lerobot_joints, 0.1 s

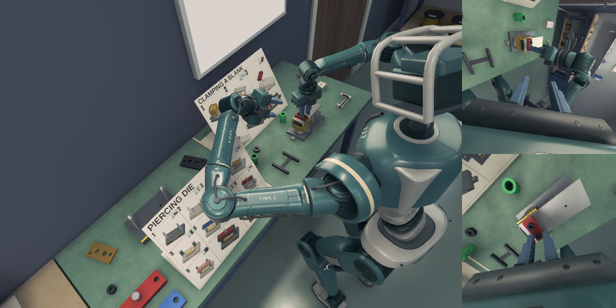R joints 98 23 -98 94 -83 85 -101, 459 -60 937, 0 0 -100, -16 -99 0, 17. L joints 92 63 -75 109 -46 65 -136, 421 128 1107, 1 -82 -57, 0 -57 82, 41. Torso joints 356. Base. Camera -170 618 1814, 57 -28 -77, -56 -82 -12
{"right_j1.pos": 98.0, "right_j2.pos": 23.4, "right_j3.pos": -97.8, "right_j4.pos": 94.4, "right_j5.pos": -82.8, "right_j6.pos": 85.2, "right_j7.pos": -100.7, "right_grip.pos": 16, "left_j1.pos": 92.1, "left_j2.pos": 62.8, "left_j3.pos": -74.8, "left_j4.pos": 108.8, "left_j5.pos": -45.7, "left_j6.pos": 64.7, "left_j7.pos": -136.1, "left_grip.pos": 37, "t1.pos": 356.2, "forward.pos": 0.0, "left.pos": 0.0, "turn_left.pos": 0.0}

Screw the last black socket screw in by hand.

{"right_j1.pos": 96.7, "right_j2.pos": 23.4, "right_j3.pos": -96.7, "right_j4.pos": 94.6, "right_j5.pos": -84.2, "right_j6.pos": 85.8, "right_j7.pos": -129.5, "right_grip.pos": 16, "left_j1.pos": 92.1, "left_j2.pos": 62.8, "left_j3.pos": -74.8, "left_j4.pos": 108.8, "left_j5.pos": -45.7, "left_j6.pos": 64.7, "left_j7.pos": -136.0, "left_grip.pos": 37, "t1.pos": 356.2, "forward.pos": 0.0, "left.pos": 0.2, "turn_left.pos": 0.0}
